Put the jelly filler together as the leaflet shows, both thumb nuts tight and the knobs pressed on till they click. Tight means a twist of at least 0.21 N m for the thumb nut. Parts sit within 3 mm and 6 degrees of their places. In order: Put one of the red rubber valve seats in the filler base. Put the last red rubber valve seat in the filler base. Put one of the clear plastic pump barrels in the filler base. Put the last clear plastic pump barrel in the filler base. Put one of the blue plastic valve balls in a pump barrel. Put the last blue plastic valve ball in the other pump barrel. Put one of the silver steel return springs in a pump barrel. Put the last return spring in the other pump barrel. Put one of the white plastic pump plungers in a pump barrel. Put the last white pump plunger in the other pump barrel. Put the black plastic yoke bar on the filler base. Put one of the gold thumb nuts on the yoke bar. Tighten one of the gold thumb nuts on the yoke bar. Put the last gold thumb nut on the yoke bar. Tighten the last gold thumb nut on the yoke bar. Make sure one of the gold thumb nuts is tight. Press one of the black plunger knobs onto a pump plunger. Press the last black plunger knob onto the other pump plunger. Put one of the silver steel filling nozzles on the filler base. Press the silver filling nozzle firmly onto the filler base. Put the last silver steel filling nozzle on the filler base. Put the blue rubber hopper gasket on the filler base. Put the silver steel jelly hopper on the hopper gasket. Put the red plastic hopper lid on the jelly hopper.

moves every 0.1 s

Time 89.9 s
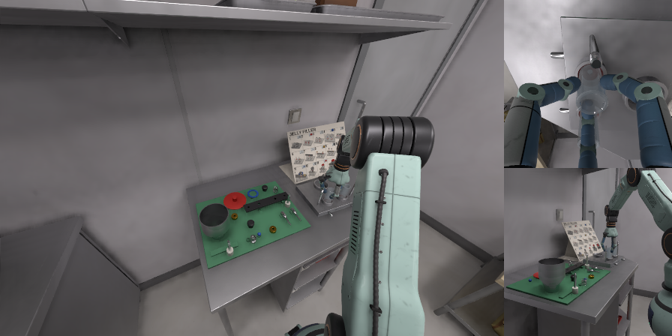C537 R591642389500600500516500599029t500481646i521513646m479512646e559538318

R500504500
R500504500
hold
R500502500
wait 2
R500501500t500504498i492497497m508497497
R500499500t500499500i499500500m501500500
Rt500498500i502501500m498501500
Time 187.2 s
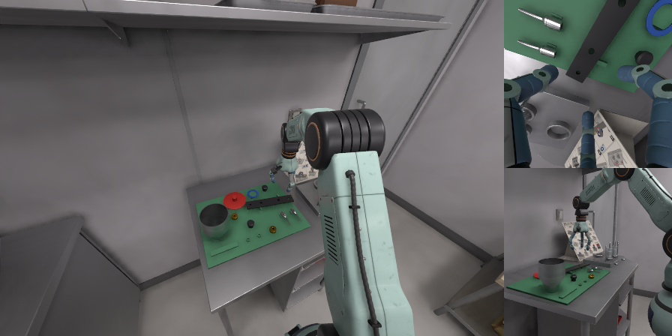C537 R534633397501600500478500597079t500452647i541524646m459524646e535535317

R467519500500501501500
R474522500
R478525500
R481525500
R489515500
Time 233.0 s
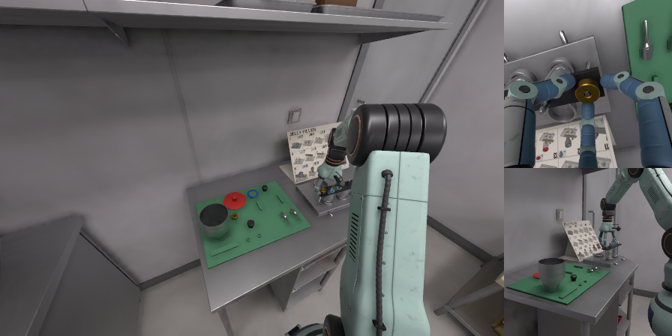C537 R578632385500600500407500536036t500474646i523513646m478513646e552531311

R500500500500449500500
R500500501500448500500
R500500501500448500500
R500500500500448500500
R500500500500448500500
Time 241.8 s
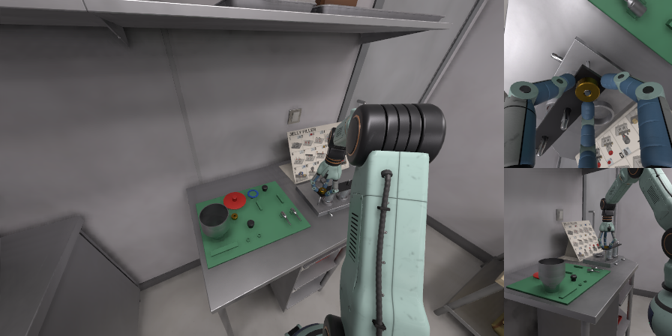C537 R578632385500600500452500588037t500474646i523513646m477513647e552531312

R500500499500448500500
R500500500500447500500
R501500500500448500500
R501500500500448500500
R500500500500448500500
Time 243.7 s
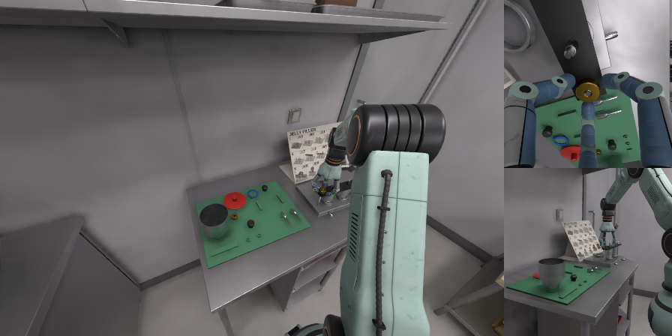C537 R578632385500600500452500412037t500474646i523513646m477513647e552531312

hold
hold
hold
Rt500505500i496497500m504498500
hold
Rm504498500
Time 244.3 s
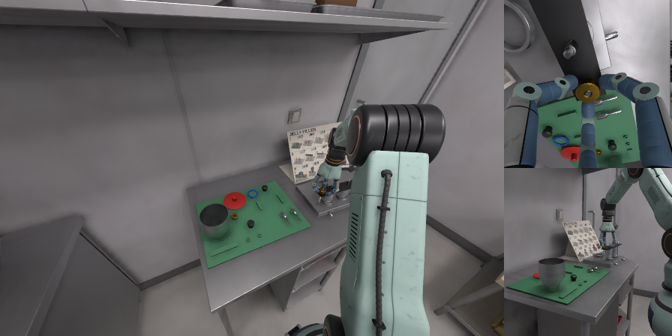C537 R578633385500600500452500412030t500478646i520512647m479512647e552531312

Rt500501500i499500500m501499500
Rt500503498i494497497m506497497
Rt500504498i493496497m507496497
R500500500501511500500t500505498i492496497m508495497
R500499500501532500500t500505499i494496498m508495497
R500499500500547500500t500506498i492496497m508494496
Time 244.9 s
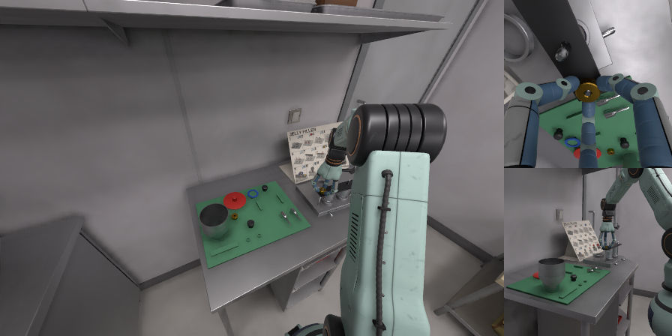C537 R578633385500600501434500425025t500480646i517510646m482511646e552531312

R500500500499552500500t500507497m509494495
R500500499500552500500t500508497i490495496m510493495
R500499499500552500500i489495495m511492495
R500499499500553500500t500509496i488494494m512492494
R500500500500552500500
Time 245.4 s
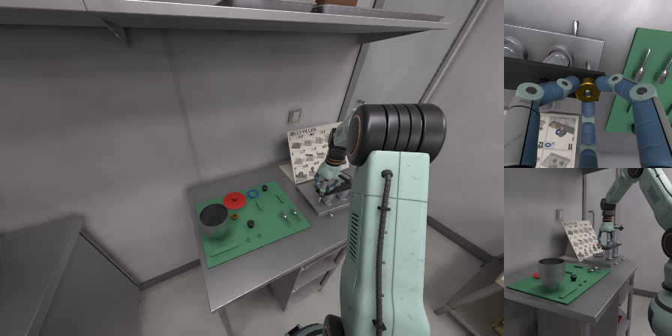C537 R578633385500600500401500513024t500480646i517509646m482511646e552531311

R500500500500552500500
R500499499500552500500
R500499499500552500500
R499499500500553500500
R499499500500552500500
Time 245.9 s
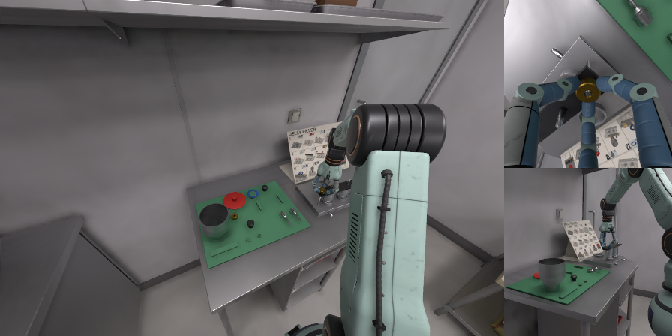C537 R578633385500600500456500590024t500480646i517509646m482511646e552531312

R499499500500552500500
R499499500500552501500
R499499500500552501500
R499499500500552500500
R499499500500552500500m511491494
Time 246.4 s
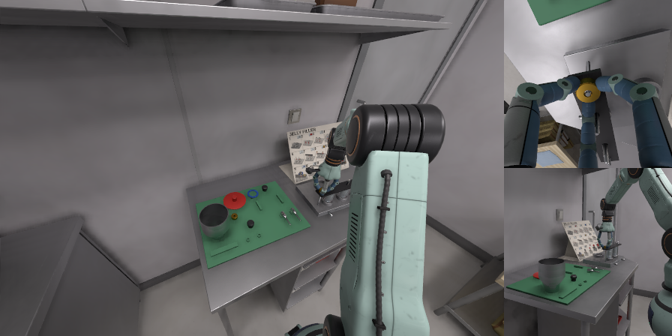C537 R578633385500600500550500587024t500480646i517509645m482511646e552531312

R499499500500552500500
R500499500500553500500
R500499500500552500500
R500499500500552500500
R500499500500552500500
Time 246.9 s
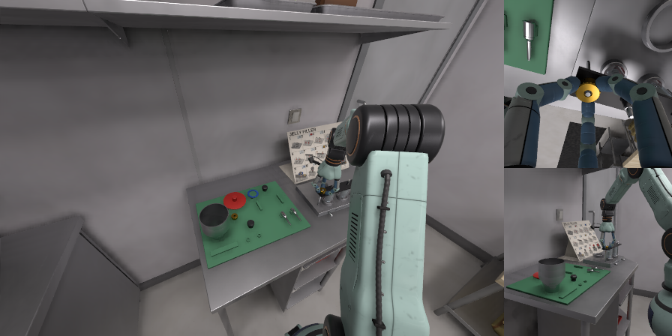C537 R578633385500600500600500507024t500480646i517509645m482511646e552531312

R500499500500553500500
R500499500500553500500
R500499500500553500500
R500499500500552499500
R500499500500551499500
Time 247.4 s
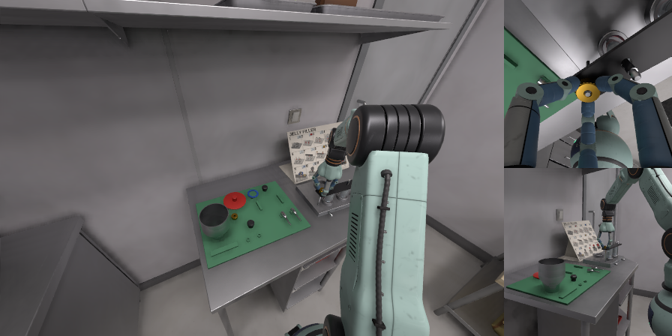C537 R578633385500600500561500420024t500480646i517509645m482510646e552531312

R500499500501552500500
R500499500501553500500
R500499500500541500500
R500499500500519500500
hold
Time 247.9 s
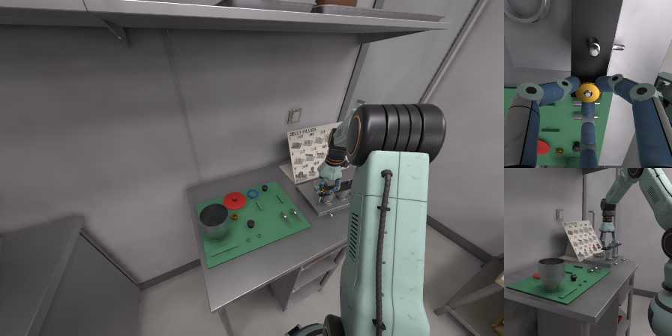C537 R578633385500600500489500401024t500480646i517509645m482510646e552531312

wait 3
R500498500
hold
hold
Rt500505498i494497497m506496497
Rt500499500i500499500m501500500
Rt500498500i502501500m498501500
Rt500496500i503502500m496502500
hold
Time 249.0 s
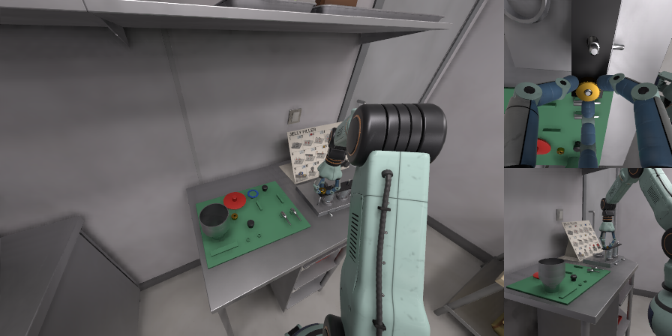C537 R578632385500600501489501401029t500478646i519511646m480512646e552531312

hold
R500500500t500498500i502501500
hold
R500500500500488500500t500498500i502501500
R500500500500467500500i502501501
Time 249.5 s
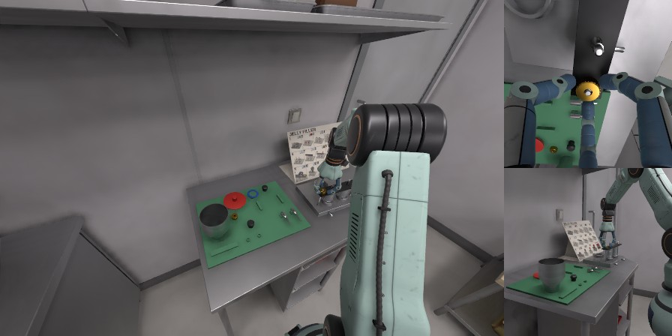C537 R578632385500600501503501400035t500474646i522512646m478513646e552531312

R500500500500454500500
R500501500500449500500t500500501
R500501500500447500500m499500500
R499500500500448500500
R499499500500449500500
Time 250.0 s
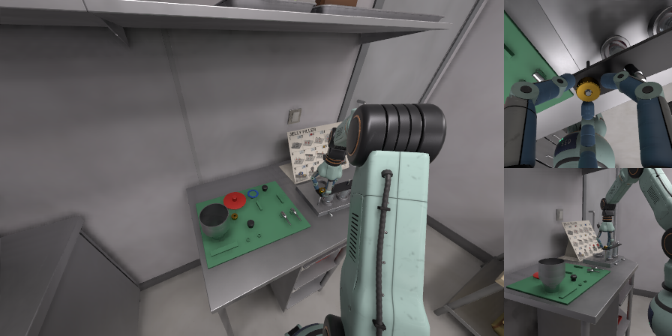C537 R578632385500600500584500446036t500474647i523513647m477513646e552531312

R500500500500448500500
R500500500500448500500
R500500500500448500500
R499500500500448500500
R500500500500448500500
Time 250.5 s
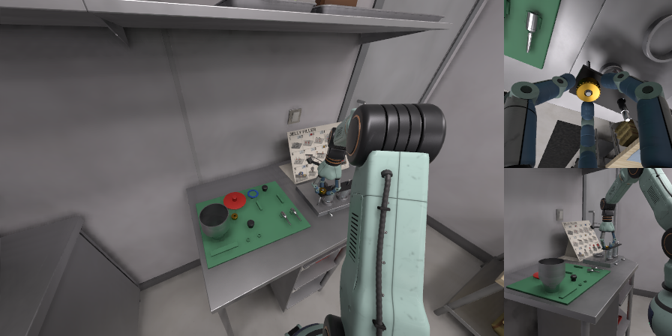C537 R578632385500600500592500540037t500474647i523513647m477513646e552531312

R500500500500447500500
R500500500500448500500
R500500500500448500500
R500500499500448500500
R500500499500448500500
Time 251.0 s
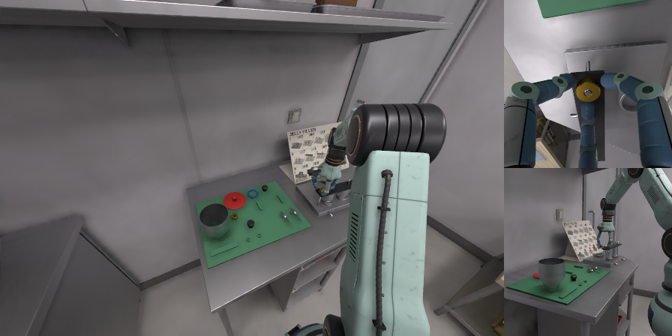C537 R578632385500600500518500598037t500474647i523513647m477513646e552531312

R500500500500447500500
R500500500500449500500
R500500500500448500500
R501500500500448499500
R501500500500448499500
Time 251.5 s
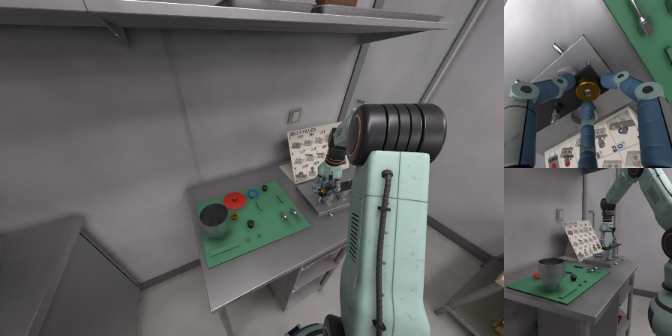C537 R578632385500600500428500569037t500474647i523513647m477513646e552531312

R500500500500448500500
R500500500500448500500
R501500500500448500500
R501500500500448500500
R500500500500449500500
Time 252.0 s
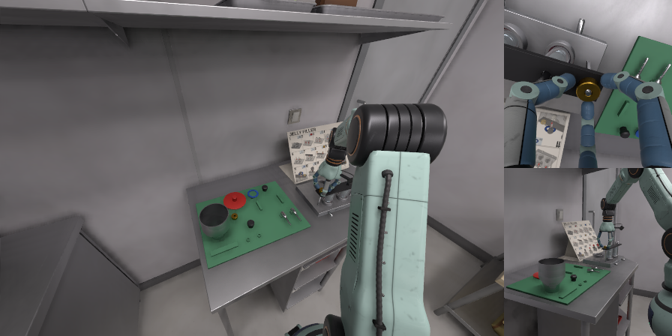C537 R578632385500600500402500479037t500474647i523513647m477513646e552531312

R500500500500448500500
R500500500500447500500
R500500500500448500500
R500500500500460500500
R500500500500480500500
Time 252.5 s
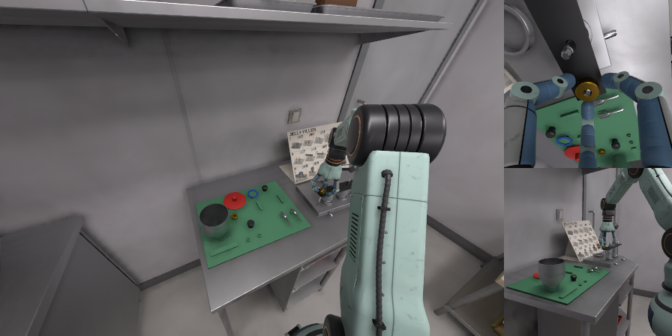C537 R578632385500600500451500413037t500474647i523513647m477513646e552531312

hold
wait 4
R500501500
hold
hold
Rt500506500i495498500m504498500
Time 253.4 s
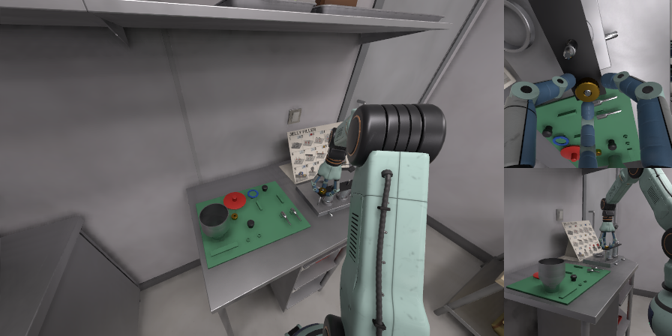C537 R578632385500600500452500412036t500474647i523513647m477513646e552531312

hold
Ri495497500m504498500
Ri497498500m504498500
Rt500504498i496497498m504498498
Rt500509496i491495495m509495496
R500500500500503500500t500510496i489494494m510494495
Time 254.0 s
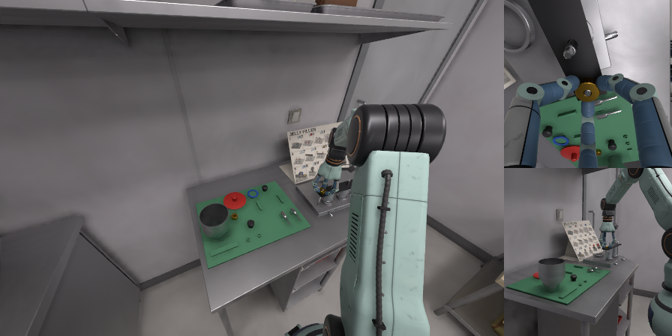C537 R578633385500600500452500412025t500480646i517510646m482510646e552531312

R500500500500518500500t500509496
R500499500500534500500t500510495i489494494m511493494
R500499499500542500500t500509496
R499499499500544500500i488494494
R499499500500543500500
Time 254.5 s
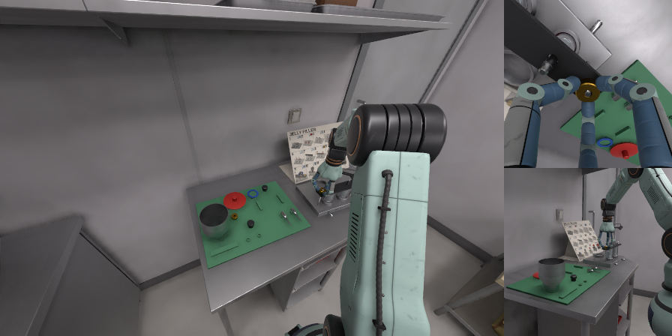C537 R578633385500600500411500454023t500481646i517509646m482510646e552531311

R500499500500543500500
R500499500500543500500
R500499500500544500500
R500499500500544500500
R500499500500541500500
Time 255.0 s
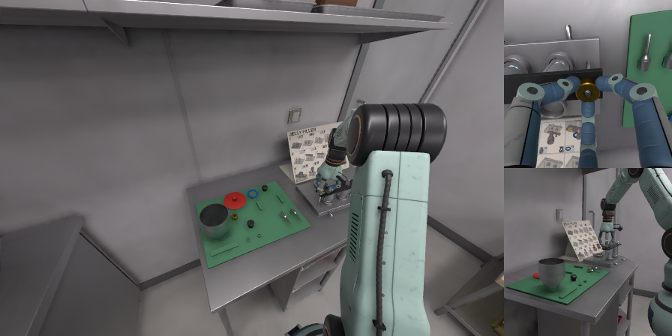C537 R578633385500600500406500533023t500481646i517509646m482510646e552531311

R500499500500525500500
hold
R500499500500501500500
hold
R500499500500503500500t500510496i488496495m510492495
